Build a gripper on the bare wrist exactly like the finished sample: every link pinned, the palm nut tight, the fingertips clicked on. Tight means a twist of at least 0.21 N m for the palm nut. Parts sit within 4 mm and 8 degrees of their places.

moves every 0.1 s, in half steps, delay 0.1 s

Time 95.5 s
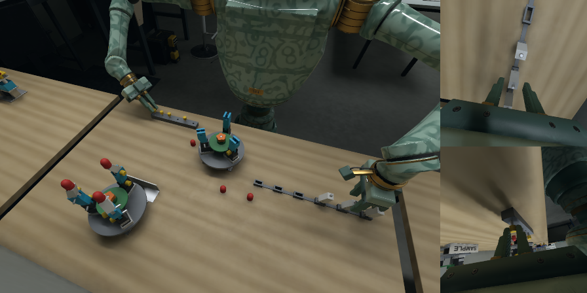C552 R430643416558571459557500582013e413557491 L594638309501600499535501594040e644564358

R500490500
R501476502
R504454500
R507434497
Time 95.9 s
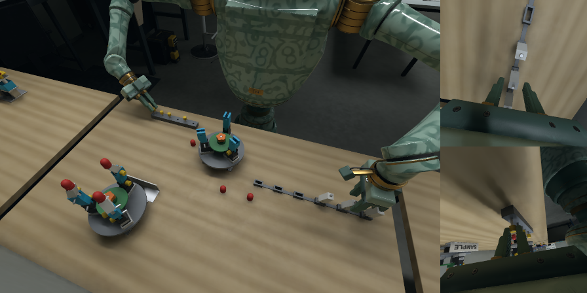C552 R430640416558571459558500582013e414556494 L594638309501600499535501594040e644564358

R527424488501500504500
R558426474505498507500
R583432460509496514500e499498496
R595438456515494522500e487510471
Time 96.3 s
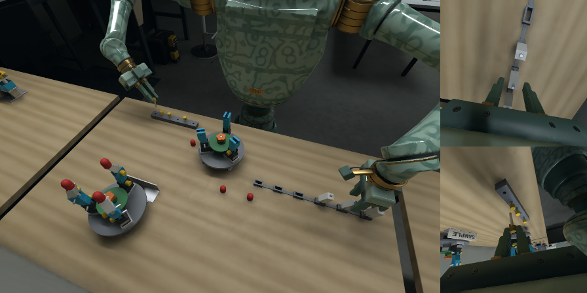C552 R436626413555573461557501582013e416553498 L594638310501600499535501594040e644564358

R600440454522492530500
R601446456527492537500
R598452455527492543500
R594456454526492546500e486512285
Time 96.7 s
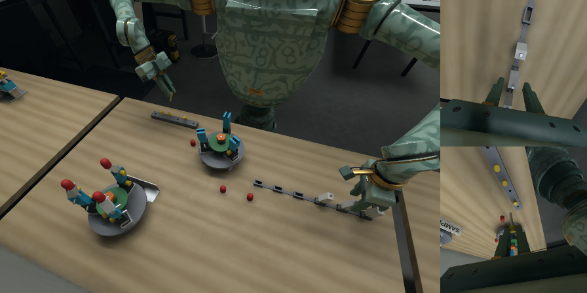C552 R460612402536591479551499586013e408558473 L594638310501600499535501594040e644564358

R595458451525492548500e519484256
R598464453525492548500
R602472453527492548500
R608478453525490550500
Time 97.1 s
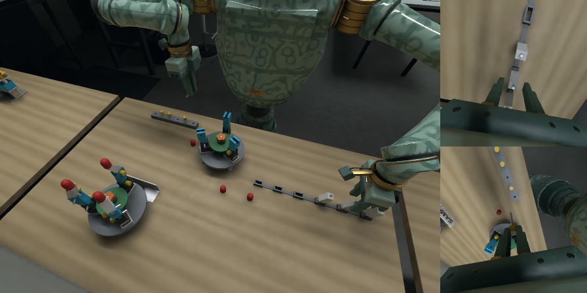C552 R481603391502600499546500589013e421551421 L594638309501600499535501594040e644564358

R608488451523490549500
R609502450523490549500
R606520452522490547500 L501498502
R599542452519490546500
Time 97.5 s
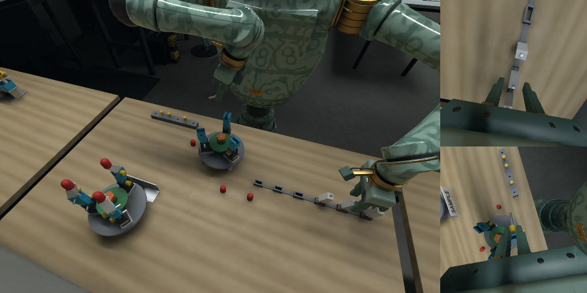C552 R504602380463592517541500591013e463539391 L594638309501600499535501594040e644564358

R581558459515490539500
R552560474510492526500
R529556485505494513500
R517556489504494509500e552554497
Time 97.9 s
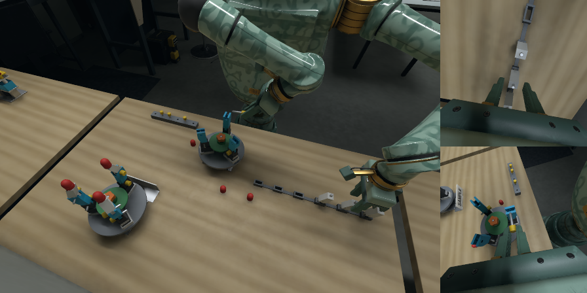C552 R519613372440576523537500593013e493544387 L594638309501600499535501594040e644564358

R514560491504496509500e531586497
R501570497505498507500e508590499
R485570506504498505500e496572501
R476544509
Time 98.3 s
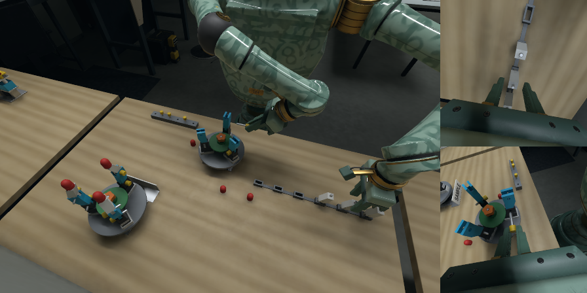C552 R520627370434571524535500594013e497561386 L594638309501600499535501594040e644564358

R478518510
R488506507
hold
hold
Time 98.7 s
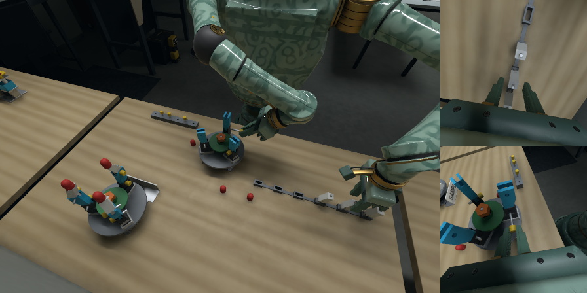C552 R517631371434571524534500594013e494563386 L594638309501600499535501594040e644564358

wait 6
R498500501
hold
R499500503
hold
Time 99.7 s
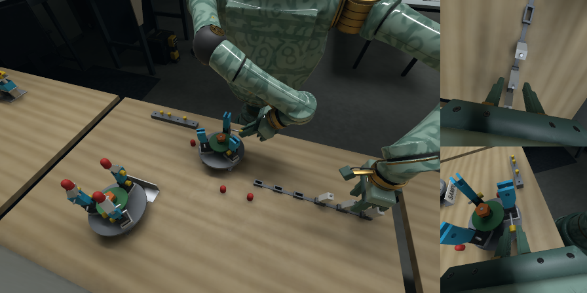C552 R516632372434571524534500594013e494563386 L594638309501600499535501594040e644564358

hold
hold
R496498501 L500502500
R493498503 L500506500
R489498504 L498506501
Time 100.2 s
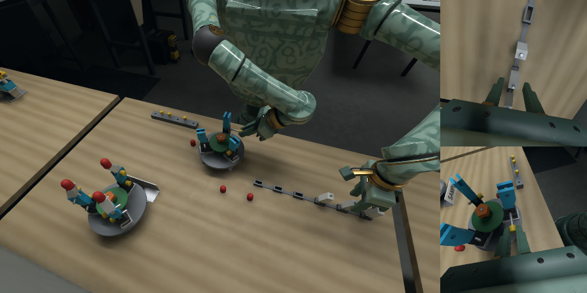C552 R516632372434571524534500594013e493563386 L594638309501600499535501594040e644565358

R489498506 L499506503500498500500
R489498506 L501506502
R489498504 L503508501
R489500504 L500508500
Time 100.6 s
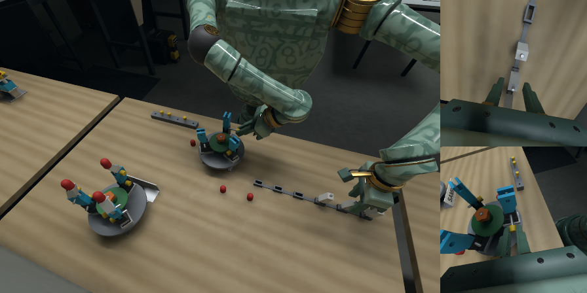C552 R513631373434571524534500594013e490562386 L594640309501600499534501594040e644565358

R489500504 L498506501
R491500504 L499506503
R491498504 L501506502
R489498506 L500506500
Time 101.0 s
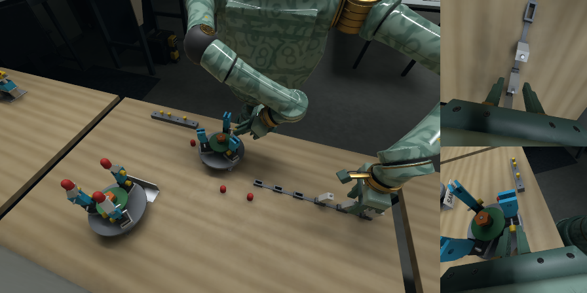C552 R511631374434571524534500594013e487562386 L594642310501600499534501594040e644566358

R489500506 L500506500
R489500504 L500506500
R489498504e491490499 L501506502
R489498504e493490498 L499508503
